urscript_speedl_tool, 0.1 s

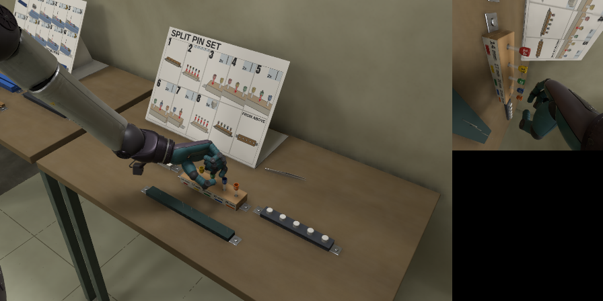R -11 643 717, 72 46 -52, 59 0 81, 8, tips 17 31 106, 18 64 108, 7 43 74, -10 40 66, -22 39 59. Base. Camera 725, 0 61 79, 100 0 0

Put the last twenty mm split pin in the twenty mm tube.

speedl(in_tool([-0.066, -0.137, 0.137, -0.02, 0.24, 0.00]), a=5)
rq_move(234)
set_thumb([0.000, 0.000, 0.000])
set_index([0.000, 0.000, 0.000])
set_middle([0.000, 0.000, 0.000])
set_ring([0.000, 0.000, 0.000])
set_little([0.000, 0.000, 0.000])
set_base([0.000, 0.000, 0.00])
